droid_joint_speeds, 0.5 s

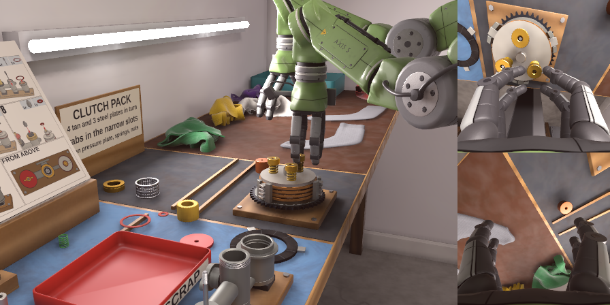R joints 23 -32 81 62 123 144 49, 415 -336 141, 0 0 -100, 63 78 0, 126, tips 18 -74 147, 18 74 146, -18 74 146, -18 -74 147. L joints -47 -20 60 72 58 -146 -166, 336 -79 106, 0 0 -100, -4 -100 0, 27, tips 19 22 147, 18 -22 146, -18 -20 146, -18 20 146. Torso joints 775. Base. Camera 247 833 391, 25 -92 -29, -96 -26 -1

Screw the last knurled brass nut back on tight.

[0.00, 0.00, 0.00, 0.00, 0.00, 0.00, 0.00, 0.00, 0.000, 0.000, 0.000, 0.000, 0.000, 0.000, 0.000, 0.000, 0.000, 0.000, 0.000, 0.000, -0.01, -0.03, 0.32, -0.44, -0.22, 0.31, 1.88, 0.78, 0.000, 0.000, 0.000, 0.000, 0.000, 0.000, 0.000, -0.002, 0.000, 0.000, 0.000, 0.000, 0.001, 0.000, 0.000, 0.000]
